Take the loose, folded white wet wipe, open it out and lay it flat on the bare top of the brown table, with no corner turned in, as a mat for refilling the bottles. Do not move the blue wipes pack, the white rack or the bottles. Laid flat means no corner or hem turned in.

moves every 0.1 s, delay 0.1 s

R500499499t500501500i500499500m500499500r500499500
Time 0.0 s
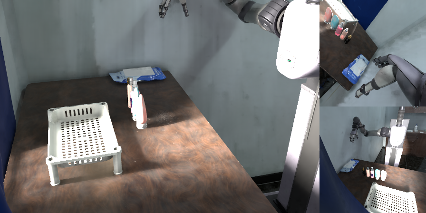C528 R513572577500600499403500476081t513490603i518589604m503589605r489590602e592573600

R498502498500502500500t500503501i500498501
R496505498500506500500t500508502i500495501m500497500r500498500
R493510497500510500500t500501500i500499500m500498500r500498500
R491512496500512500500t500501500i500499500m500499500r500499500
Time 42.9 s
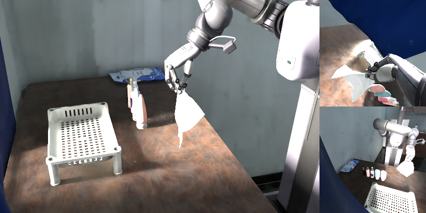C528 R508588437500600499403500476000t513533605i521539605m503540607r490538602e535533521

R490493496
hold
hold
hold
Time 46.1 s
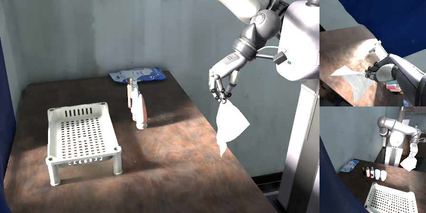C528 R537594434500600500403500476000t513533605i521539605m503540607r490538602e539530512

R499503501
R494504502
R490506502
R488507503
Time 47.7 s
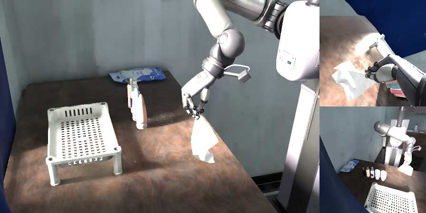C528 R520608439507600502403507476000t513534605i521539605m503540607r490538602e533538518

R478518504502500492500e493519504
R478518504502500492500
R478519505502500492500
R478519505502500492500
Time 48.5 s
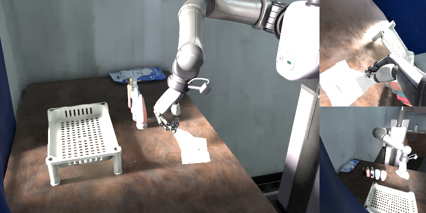C528 R506621443527596506407528477000t513534605i521539605m503540607r490538602e530550519

R484518503501500494500
R484516504501500494500
R485514503501500495500
R487513503501500495500
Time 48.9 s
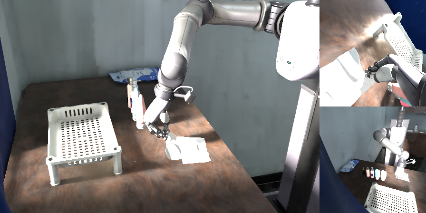C528 R500627444534594508409535477000t513534605i521539605m503540607r490538602e529556517

R490511502501500496500e501516494
R491509502501500496500
R495506502
hold
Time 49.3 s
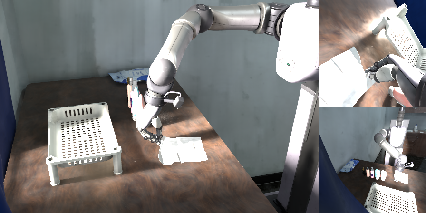C528 R496632445540591509412541478000t513534605i521539605m503540607r490538602e529561515

R500500500
hold
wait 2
R500498499t502518493i496492496m501494496r500501500
R499497499t501511496i496496498m500498497r500503500
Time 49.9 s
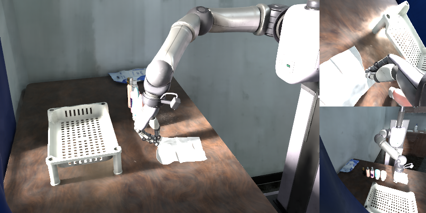C528 R495632446541591510412542478000t513534605i521539605m503540607r490538602e530562514

R497495498t500496499i498507500m500510498r500512500
R496494498t500497500i498508501m499504499r500506500
R495493498t501490500i499514500m500512499r500510500
R494493498t501482500i498519500m500515500r500516500
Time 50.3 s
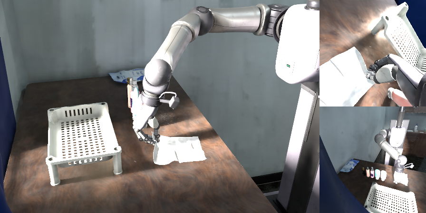C528 R494631445541591510412542478000t512533604i519545605m503546605r490546602e530562513

R494493498t500485500i499515500m500514500
R494494499i500509500m500510500r500511500
R496495499r500505500
hold
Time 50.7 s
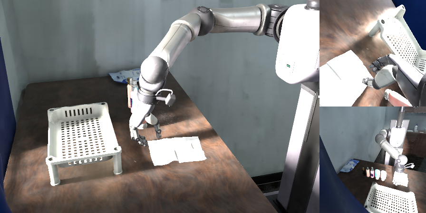C528 R491629445541591510412542478032t512517604i517562605m503561605r490561602e530562512

hold
hold
hold
R504498497500500502500
R508496495500500504500
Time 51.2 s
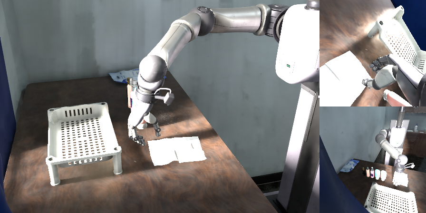C528 R491629445541591510412542478034t512516604i518563605m503563605r490563602e530562511

R511494492499500506500
R514493491498500507500
R515494489497500508500
R517494488497500509500
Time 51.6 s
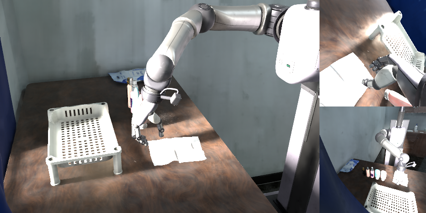C528 R493627442535593509410536477034t512516604i518563605m503563605r490563602e530559512

R518495486497500510500
R520496486498500511500
R520498485497500511500
R520501486497501511500
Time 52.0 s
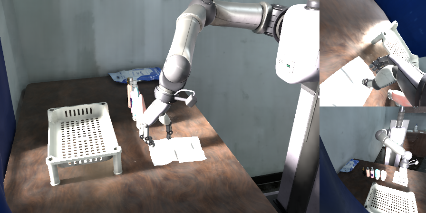C528 R499626438524597506406525476034t512516604i518563605m503563605r490563602e531554512

R519504487497501511500
R517507489498500510500
R514510492498500509500
R511512494498500509500
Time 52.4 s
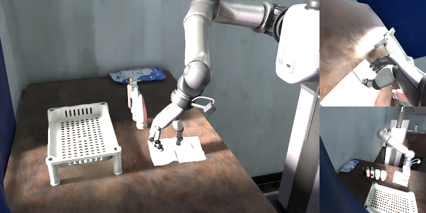C528 R504627433511599502403512477034t512516604i518563605m503563605r490563602e533551508

R507512496498500508500
R505511498498500506500
R503507499
R502503500499500502500
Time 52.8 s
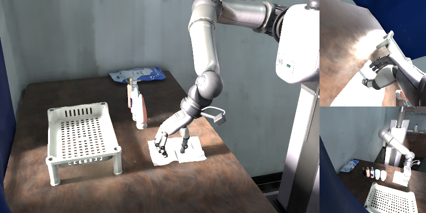C528 R507631431502600500403502476034t512516604i518563605m503563605r490563602e534551505

Re497503501
hold
hold
hold
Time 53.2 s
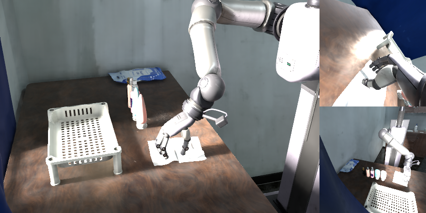C528 R507632431500600499403500476034t512516604i518563605m503563605r490563602e533552505

hold
R501502500500500502500
R501504500499500503500
R501505500499500503500
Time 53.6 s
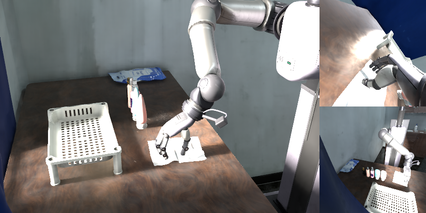C528 R507632431500600499403499476034t512516604i518563605m503563605r490563602e533552505

R501504500
R501503500500500501500
R501502500
hold
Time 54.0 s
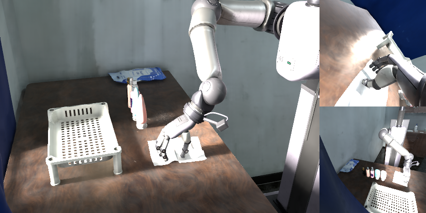C528 R507634431497600499403497476034t512516604i518563605m503563605r490563602e533553505

Rt500497500i500502500m500502500r500502500
hold
Rt500496500r500502500
hold
R501501500t500493500i500503500m500503500r500504500
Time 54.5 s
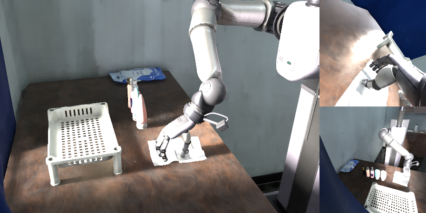C528 R507634431497600499403497476037t512515604i518565605m503565605r490565602e533553505

hold
Rt501493500
Rr500501500
Rt501493500i500504500m500504500r500503500
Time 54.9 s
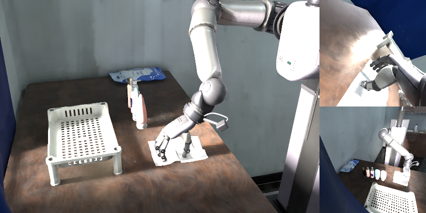C528 R507634431497600499403497476045t512510604i518567605m503568605r489569602e533553505

Rt501493500
hold
Rt500496500
Rt500496500i500502500m500502500r500503500
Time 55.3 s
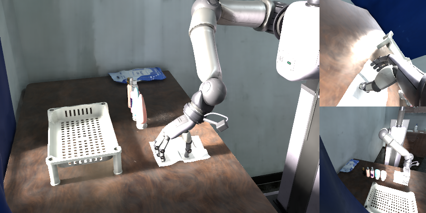C528 R507634431497600499403497476054t513504604i518571605m503571605r489571602e533553505

R501499499t500497500
R501496499r500502500
R501490499t500499500
R501486500t500502500
R501488500t500504500
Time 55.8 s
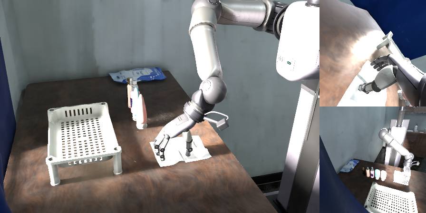C528 R507632431497600499403497476059t513501604i518573605m503573605r489574602e534552505

hold
hold
hold
hold
R504499501500500499500
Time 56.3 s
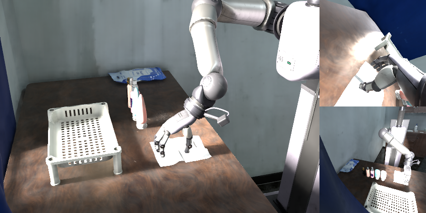C528 R507630431497600499403497476055t513505604i518573605m503573605r489574602e534550505

R507498501500500498500
R511496500499500497500
R514496500499500496500
R517496500498499495500
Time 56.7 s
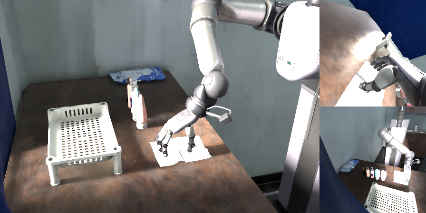C528 R510630431499600498403499476055t513505604i518573605m503573605r489574602e534550506

R518497500498499494500
R517497501498499494500
R515498501499500495500
R513500502499500496500
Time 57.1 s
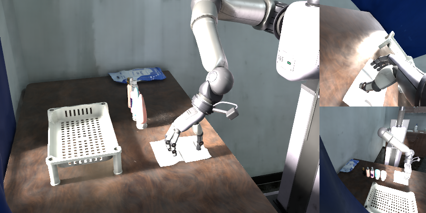C528 R516629431506600496403505475055t513505604i518573605m503573605r489574602e533549507

R511502502499500496500
R507505501
R504508500
R502509500
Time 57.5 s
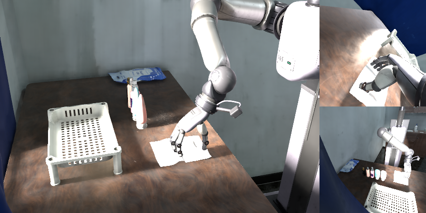C528 R519630432510599495403509475055t513505604i518573605m503573605r489574602e533548508

R501509500
R501507500
R501506500
hold
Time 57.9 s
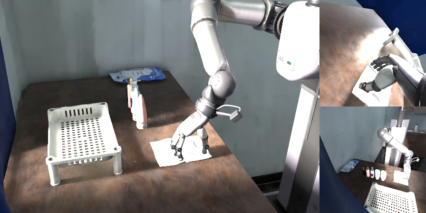C528 R519633431510599495404509475055t513505604i518573605m503573605r489574602e533550507

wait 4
Rm501501501
hold
hold
hold
R500498499
R500494499m500501500
R501489499
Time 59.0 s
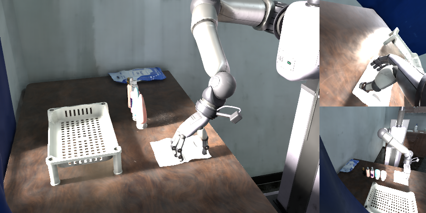C528 R519633432510599495403509475055t513505604i518573605m504573605r489574602e533550507

R502485500
R502480501502500503500m499500500
R502475500503500506500
R503472500504500508500m500499500
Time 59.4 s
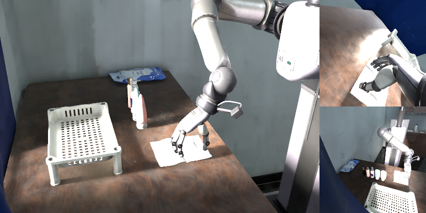C528 R519629432509599495403508475055t513505604i518573605m504574605r489574602e533547508

R503472500503500508500
R502480500
R501489500501500503500
hold
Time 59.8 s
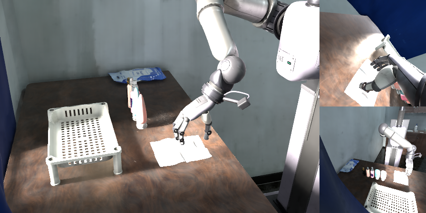C528 R520620432501600499403500476055t513505604i518573605m504573605r489574602e536541507

hold
hold
R503493502t500499500i500501500m500501500r500501500
R506486504t500497500i500504500m500504500r500503500
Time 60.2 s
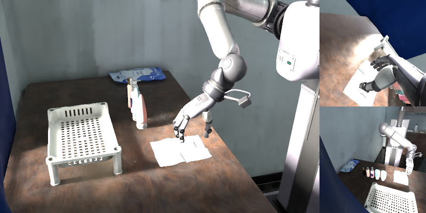C528 R520619432500600500403500476055t513505604i518573605m504573605r489574602e536540506

R508478507
R509473509t500497500r500503500
R510469511t500496500i500504500m500504500r500504500
R511466511
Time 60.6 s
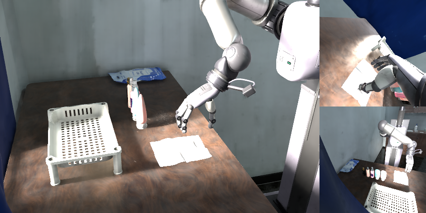C528 R522612434500600499403500476062t513502604i518576605m504577605r489577602e537536509

R512465512t500494500i500506500m500505500r500506500e503478516
R512464512t500496500i500503500m500503500r500503500
R512464513t500494500i500505500m500506500r500506500
R512465513t500497500m500504500r500503500
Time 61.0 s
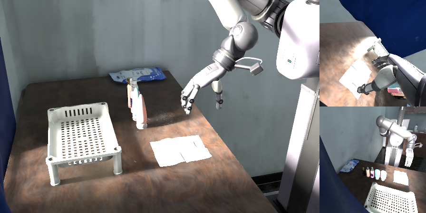C528 R526599438500600499403500475073t513497604i518582605m504582606r489582602e539528515

R511467512t500495499i500505499m500506499r500506500e507485517
R510470510
R509475509t500496499i500504499m500504500r500504500
R507479507
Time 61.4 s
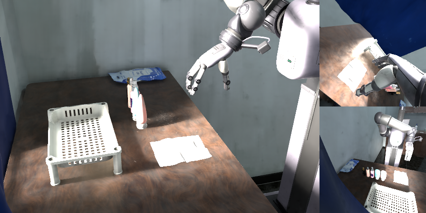C528 R530588442500600499403500476081t513492604i518587605m503588605r489588602e541522521

R505487504
R502493502
hold
hold
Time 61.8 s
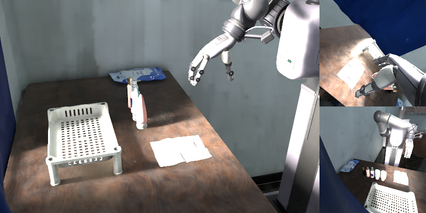C528 R531584444500600499403500475081t513489603i518590604m503590605r489590602e543519524

hold
R501500499500501500500
hold
hold
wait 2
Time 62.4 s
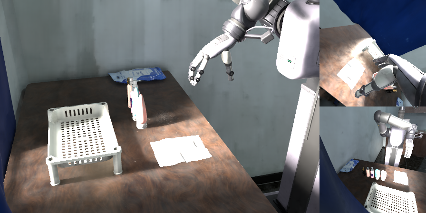C528 R531584444500600499403500476081t513489603i518590604m503590605r489590602e543519523

hold
hold
hold
hold
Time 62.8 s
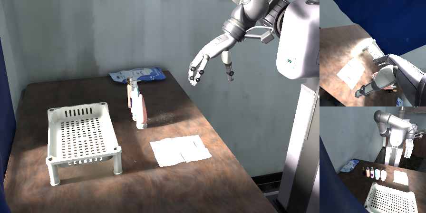C528 R531584444500600499403500476081t513489603i518590604m503590605r489590602e543519523

hold
hold
hold
hold
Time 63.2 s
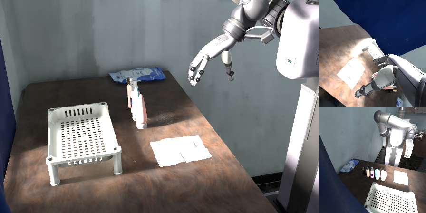C528 R531584444500600499403500476081t513489603i518590604m503590605r489590602e543519523

done
